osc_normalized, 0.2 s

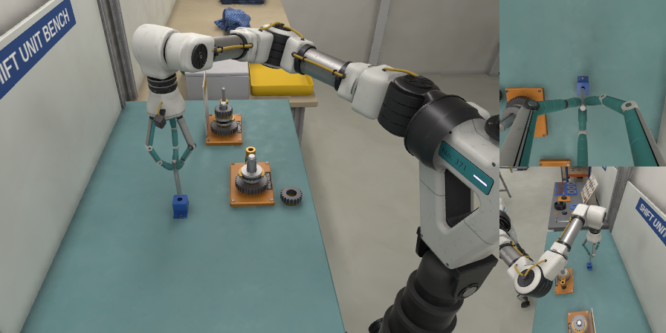R 531 -382 155, 0 0 -100, 70 -71 0, 7, tips 0 -10 198, 9 4 199, -9 5 199. Base. Camera 577 373 723, -24 -75 -62, -95 30 0

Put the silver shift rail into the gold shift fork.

[-0.081, -0.033, 0.035, 0.000, 0.000, 0.000, 1.00, 0.000, 0.000, 0.000, 0.000, 0.000, 0.000, 0.000, 0.000, 0.000, 0.000, 0.000, 0.000]
